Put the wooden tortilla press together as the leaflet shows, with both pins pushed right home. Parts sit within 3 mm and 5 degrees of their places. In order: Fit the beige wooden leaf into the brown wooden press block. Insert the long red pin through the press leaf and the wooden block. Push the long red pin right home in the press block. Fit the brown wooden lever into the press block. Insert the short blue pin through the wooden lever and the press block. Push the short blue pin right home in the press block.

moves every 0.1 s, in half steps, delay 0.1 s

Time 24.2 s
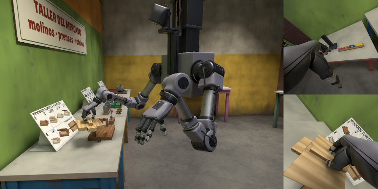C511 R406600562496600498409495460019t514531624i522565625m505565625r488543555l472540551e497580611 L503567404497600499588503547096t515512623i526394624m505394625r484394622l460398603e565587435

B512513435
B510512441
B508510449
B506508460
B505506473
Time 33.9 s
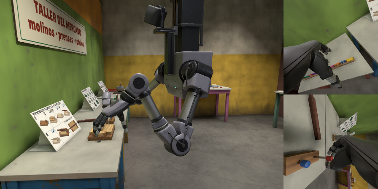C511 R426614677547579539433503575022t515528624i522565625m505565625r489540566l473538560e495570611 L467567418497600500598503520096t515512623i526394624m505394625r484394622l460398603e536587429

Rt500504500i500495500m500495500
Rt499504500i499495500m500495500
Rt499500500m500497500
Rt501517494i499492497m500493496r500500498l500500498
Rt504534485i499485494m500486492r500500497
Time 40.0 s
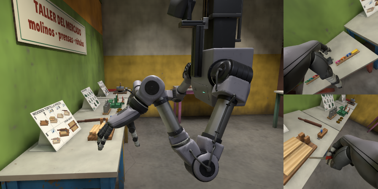C511 R472593607470593480485515598009t515534624i521558625m505558625r488543556l472540551e571564593 L478567389497600501600503502096t515512623i526394624m505394625r484394622l460398603e548587388

R494556444485514532500
R491554447482516532500
R491554447482516532500
R494556444483514530500
R495556445486514530500
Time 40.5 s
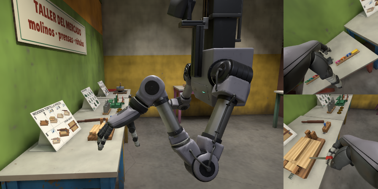C511 R469608590440576474493528596009t515534624i521558625m505558625r488543556l472540551e582581576 L478567389497600501600503502096t515512623i526394624m505394625r484394622l460398603e548587388

R493558445485516532500
R491556447485516532500
R490556448483514530500
R490558451486514527500t505532485i499482492m500483491
R486556466491510518500t505536482i498480490m500481489
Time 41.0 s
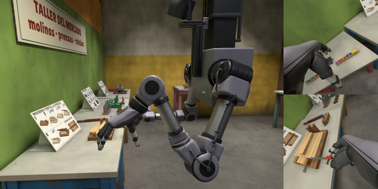C511 R466621577420554474496538592009t515534624i521558625m505558625r488543556l472540551e586592557 L478567389497600501600503502096t515512623i526394624m505394625r484394622l460398603e548587388

R484548482494504511500
R488526496t505533484i499482492m500482491
R497508500t506538480i498479490m500480489
Rt506536482i498480491m500481490
Rt504529487i499484493m500485492
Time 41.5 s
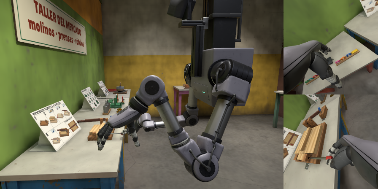C511 R463630572414545475497543590009t515534624i521558625m505558625r488543556l472540551e585595548 L478567389497600501600503502096t515512623i526394624m505394625r484394622l460398603e548587388

Rt504528488i499485494
R496500502
R490502502
R487502503
R487502503
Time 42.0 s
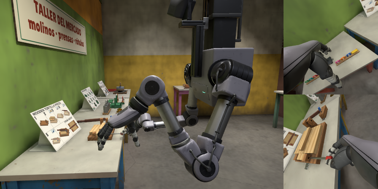C511 R462630573414545475497543590009t516534624i521558625m505558625r488543556l472540551e584596547 L478567389497600501600503502096t515512623i526394624m505394625r484394622l460398603e548587388

R490502502
R490500500
R488500498t504530487i499484493
R497500500t504534484i499481492m500483491
Rt505539479i498479490m500480488
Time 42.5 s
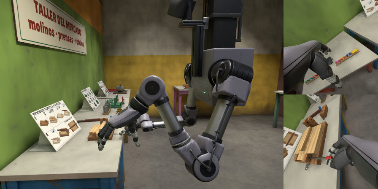C511 R460631573415546475497543590009t515534624i521558625m505558625r488543556l472540551e582596547 L479567389497600501600503502096t515512623i526394624m505394625r484394622l460398603e548587388

R497498500
hold
Rt506538480
hold
Rt506540479i498479490m500479488
R500498500
R504500501t506539479
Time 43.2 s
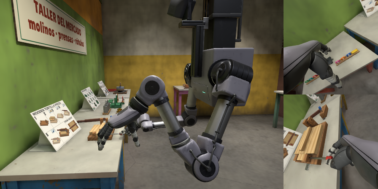C511 R460631573414546475497543590009t515534624i521558625m505558625r488543556l472540551e582596547 L478567389497600501600503502096t515512623i526394624m505394625r484394622l460398603e548587388

Rm500480488
R504500501t506538480m500480489
hold
hold
Rt505534483i499482492m500482490
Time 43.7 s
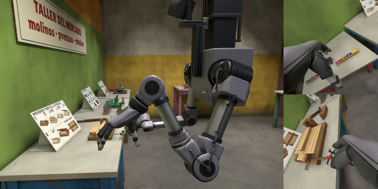C511 R461631573414546475497543590009t516534624i521558625m505558625r488543556l472540551e583596548 L478567389497600501600503502096t515512623i526394624m505394625r484394622l460398603e548587388

R497500497t503527489i499486494m500486493
R493498499
R490498500
R487498500
R486498499t504531486i499484493m500484491
R498498499t506536482i499482492m500482490
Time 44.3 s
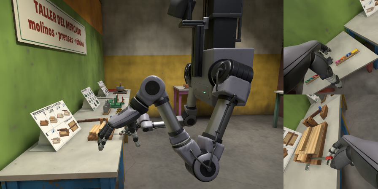C511 R460631573415546475497543590009t515533624i521557625m505558625r488543556l472540551e581596547 L479567389497600501600503502096t515512623i526394624m505394625r484394622l460398603e548587388

Rt506538481i498481492m500481490
hold
Rt505537481
R497498500i498481491m500481489
hold
Rt506539479i498479490m500480488
R506500499
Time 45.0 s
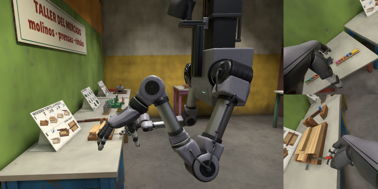C511 R460631573415546475497543590009t515534624i521557625m505558625r488543556l472540551e582596547 L478567389497600501600503502096t515512623i526394624m505394625r484394622l460398603e548587388

R508500499t506538480i498480491m500480489
Rt505534483i499483492m500482490
Rt503526489i499486494m500486493
hold
hold
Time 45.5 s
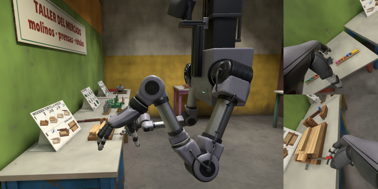C511 R461631573414545475497543590009t516534624i521558625m505558625r488543556l472540551e583596547 L478567389497600501600503502096t515512623i526394624m505394625r484394622l460398603e548587388

Rt503527489
R496502502
R492502501t503528488
R487502500
R487500500
R500498500t505534484i499483493m500483491
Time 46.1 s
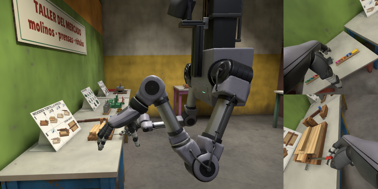C511 R460632573415546475497543590009t515534624i521557625m505558625r488543556l472540551e582596547 L478567389497600501600503502096t515512623i526394624m505394625r484394622l460398603e548587388

Rt505536482i499482492m500482490
hold
hold
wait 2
R504500501
R510500500t505534483
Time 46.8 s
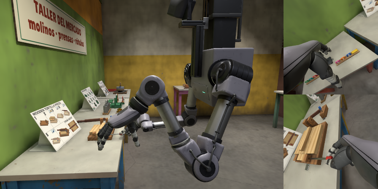C511 R460631573414546475497543590009t515534624i521557625m505558625r488543556l472540551e582596547 L478567389497600501600503502096t515512623i526394624m505394625r484394622l460398603e548587388

hold
hold
hold
R503500500501502508500t504533484i499483492
R505500497500504516500
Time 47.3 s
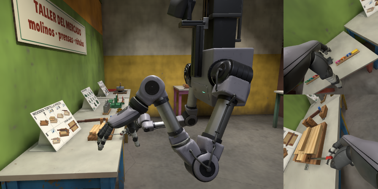C511 R461631573414545475497543590009t516534624i521558625m505558625r488543556l472540551e583595548 L478567389497600501600503502096t515512623i526394624m505394625r484394622l460398603e548587388

R507502495t505535483i499482492
R501500498499502504500
Rt505536482m500481490
Rt504533484m500483490
Rt503528488i499485494m500485492
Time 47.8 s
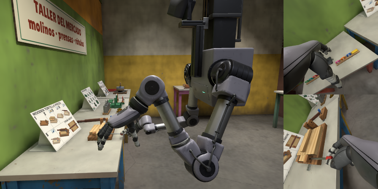C511 R462631573411539477496543590009t516534624i521557625m505558625r488543556l472540551e585596547 L478567389497600501600503502096t515512623i526394624m505394625r484394622l460398603e548587388

R496498499
R491496498
R487496497
R488498498
R488500498
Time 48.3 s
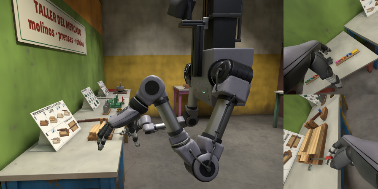C511 R460630573411539477496543590009t516534624i521558625m505558625r488543556l472540551e584596546 L478567389497600501600503502096t515512623i526394624m505394625r484394622l460398603e548587388

R488500498
R488500498
R487500500
R489500501
R489502501
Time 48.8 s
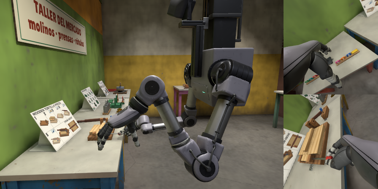C511 R457630572411539477496542590009t516534624i521558625m505558625r488543556l472540551e581596545 L478567389497600501600503502096t515512623i526394624m505394625r484394622l460398603e548587388

R489502501
R487500500
R489500501
R490502500
R489500501
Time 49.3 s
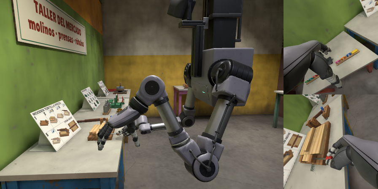C511 R454631572411539477496543590009t516534624i521558625m505558625r488543556l472540551e577596544 L478567389497600501600503502096t515512623i526394624m505394625r484394622l460398603e548587388

R487500500
R487500500
R490502500
R490500500
R489500501
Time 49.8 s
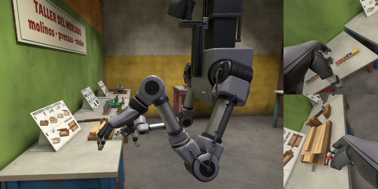C511 R451631572411539477496543590009t516534624i521558625m505558625r488543556l472540551e574596544 L478567389497600501600503502096t515512623i526394624m505394625r484394622l460398603e548587388

R490500500
hold
hold
Rt502525490i499488495m500487493
R499500502t501511497i500495499m500494498
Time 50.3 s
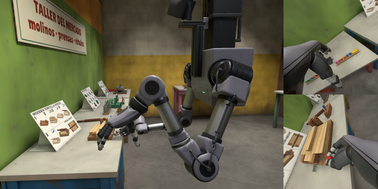C511 R449631572411539477496542590009t516534624i521558625m505558625r488543556l472540551e572596543 L478567389497600501600503502096t515512623i526394624m505394625r484394622l460398603e548587388

Rt500499500i500501500m500500501
R500500500m500501500
hold
Rt500500499i500501500m500501499
Rt500499500i500502500m500502500
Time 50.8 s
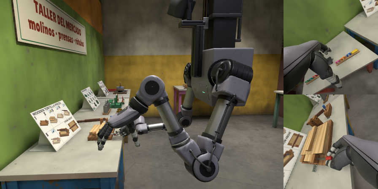C511 R449631572411539477496543590014t515531624i522559625m505560626r488543556l472540551e572596543 L478567389497600501600503502096t515512623i526394624m505394625r484394622l460398603e548587388

Rt500495500i501507500m500506500r500499502l500499502
Rt500493500i501509500m500509499r500499505l500499504
Rt500495500i501506500m500506499r500499505l500499504
Rt500498500m500502500r500499506l500499505
Rt500501500r500499505l500499504
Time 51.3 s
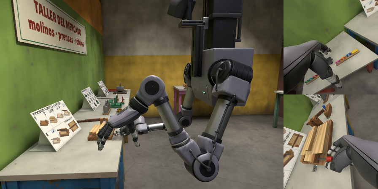C511 R449631572411539477496543590028t515525624i522568625m505568625r488541561l473539555e572596543 L478567389497600501600503502096t515512623i526394624m505394625r484394622l460398603e548587388

Rt500501500r500499504l500499504
hold
hold
R520502501r500500501
R537502502501500498500
R540502499506498489500
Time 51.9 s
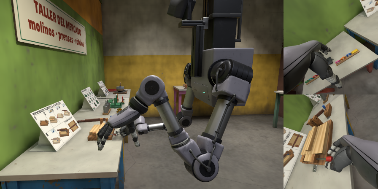C511 R450631572411539477496543590027t515526624i522568625m505568625r489540566l473538559e574596544 L478567389497600501600503502096t515512623i526394624m505394625r484394622l460398603e548587388

R525496494512496482500
R508492491517494475500
R500494490518494471500
R497494487518494468500
R497496487518494468500
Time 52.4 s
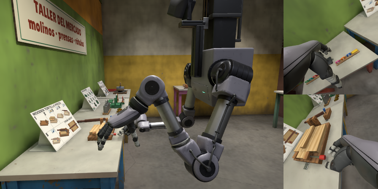C511 R457631571420556480499532595027t515526624i522568625m505568625r489540566l473538559e576597542 L478567389497600501600503502096t515512623i526394624m505394625r484394622l460398603e548587388

R497494487519494469500
R496494489521494468500
R496496489521494468500
R494496488521494468500
R496498489519494469500
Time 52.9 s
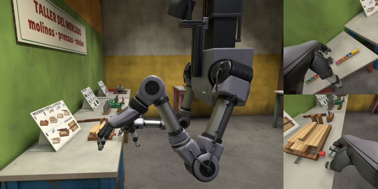C511 R457631568441580488500514599027t515526624i522568625m505568625r489540566l473538559e566597535 L478567389497600501600503502096t515512623i526394624m505394625r484394622l460398603e548587388

R493498489518496471500
R482498491514496476500
R469498493510498485500
R461498497
R462500500501500498500
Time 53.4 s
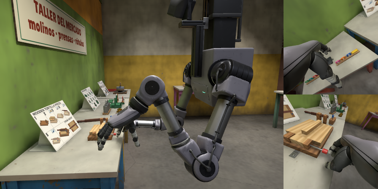C511 R454630566462592499498500600027t515526624i522568625m505568625r489540566l473538559e554594529 L478567389497600501600503502096t515512623i526394624m505394625r484394622l460398603e548587388

R474500500
hold
hold
hold
hold
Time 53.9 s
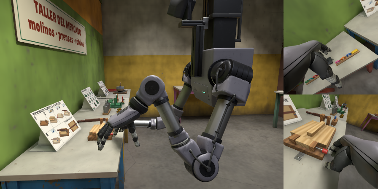C511 R449630566463593500498500600027t515526624i522568625m505568625r489540566l473538559e548592528 L478567389497600501600503502096t515512623i526394624m505394625r484394622l460398603e548587388

R494500501
R490500500
R487500500
R487500500
R490500500
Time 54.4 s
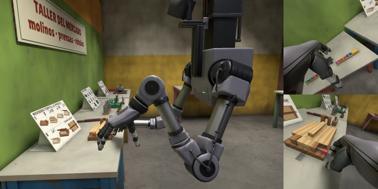C511 R447631566462593500498500600027t515526624i522568625m505568625r489540566l473538559e546591528 L478567389497600501600503502096t515512623i526394624m505394625r484394622l460398603e548587388

R490500500
R487502500
R487500500
R487498500
R488500498
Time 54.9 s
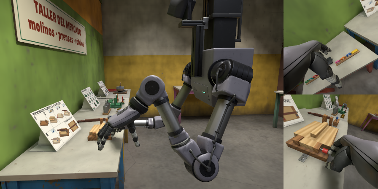C511 R444631566462593500498500600027t515526624i522568625m505568625r489540566l473538559e543590528 L478567389497600501600503502096t515512623i526394624m505394625r484394622l460398603e548587388

R488500498
R490500500
R490500500
R490500500
R490500500
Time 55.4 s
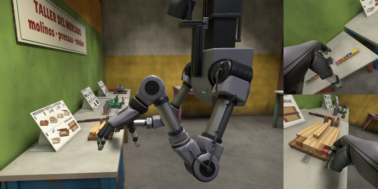C511 R441631566463593500498499600027t515526624i522567625m505567625r489540566l473538559e540588528 L478567389497600501600503502096t515512623i526394624m505394625r484394622l460398603e548587388

R497498500500500500500
R498498499i500502501
Rm500501500
hold
hold
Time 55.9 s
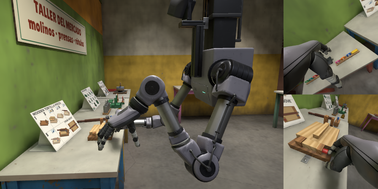C511 R441630566463593500498499600027t515526624i522567625m505568625r489540566l473538559e540588527 L478567389497600501600503502096t515512623i526394624m505394625r484394622l460398603e548587388

hold
R503476500499494494500t500499500i500503500m500501500
R503448500500488487500t500496500i501507500m500504500
R489430501503484477500t500493500i501507500m500507500
R471426497505482471500
R460422496505480468500
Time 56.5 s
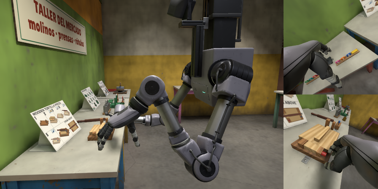C511 R441620566474597499489499599038t515521624i523574625m505573625r489540566l473538559e534584528 L478567389497600501600503502096t515512623i526394624m505394625r484394622l460398603e548587388

R461426497504480470500
R477454500501488480500
R493484499
hold
hold
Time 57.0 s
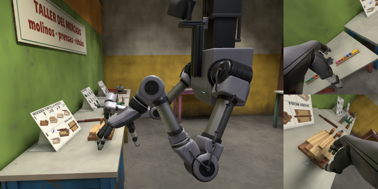C511 R435607566492600498478500598042t515519624i523575625m505575625r489540566l473538559e523576528 L478567389497600501600503502096t515512623i526394624m505394625r484394622l460398603e548587388

hold
B502496500
B504489500
B508481500
B511474500
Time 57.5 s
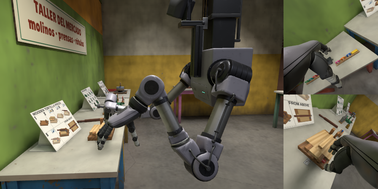C511 R434608567492600498478500598042t515519624i523575625m505575625r489540566l473538559e523576530 L478567390497600501600503502096t515512623i526394624m505394625r484394622l460398603e547587389

B515467500
B517461500
B519455500
B521449500
B524444500
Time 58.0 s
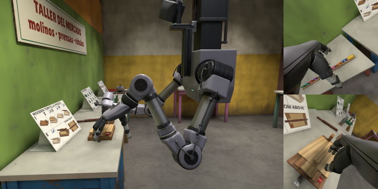C511 R425608588491600498479500598042t515519624i523575625m505575625r489540566l473538559e512576553 L468567411497600501600503502096t515512623i526394624m505394625r484394622l460398603e536587413

B526440500
B527438500
B528437500
B528434500
B528435500
